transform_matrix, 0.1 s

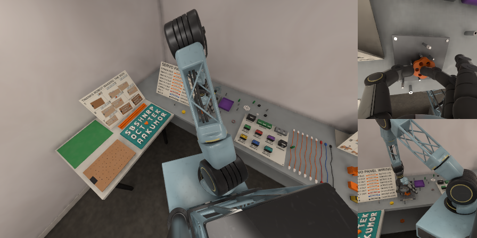R 600 -162 45, -12 -12 -99, -72 -67 17, 12, tips 0 -19 158, 30 100 175, 0 16 160, -30 102 174. Base. Camera 9 186 872, 54 -13 -83, -24 -97 0
matrix: 0.682 -0.722 -0.119 0.600 -0.732 -0.670 -0.124 -0.162 0.010 0.171 -0.985 0.045; gripper: 0.012; thumb: 0.000 -0.019 0.158; index: 0.030 0.100 0.175; middle: 0.000 0.016 0.160; ring: -0.030 0.102 0.174
base: 0.000 0.000 0.000

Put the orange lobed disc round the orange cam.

matrix: 0.681 -0.722 -0.118 0.600 -0.732 -0.670 -0.124 -0.162 0.010 0.170 -0.985 0.043; gripper: 0.000; thumb: 0.000 -0.015 0.155; middle: 0.000 0.007 0.155; ring: -0.030 0.108 0.170
